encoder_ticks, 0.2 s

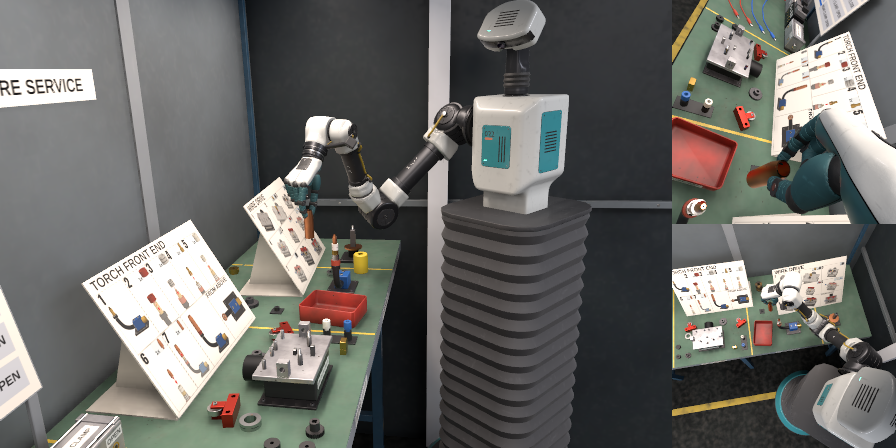R joints 33 23 120 37 -113 1, 486 -274 262, -1 -1 -100, 94 34 -1, 6, tips 15 33 124, 16 63 125, 7 44 63, -10 43 56, -22 42 51. Torso joints 456. Base. Camera 1255 820 600, -59 -76 -27, -78 63 -4
2426,2307,3414,2474,762,2060,6,15,33,124,16,63,125,7,44,63,-10,43,56,-22,42,51,456,0,0,2048

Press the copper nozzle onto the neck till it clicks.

2396,2393,3513,2633,759,2116,0,17,50,119,18,47,119,7,44,63,-10,43,56,-21,42,51,456,0,0,2048
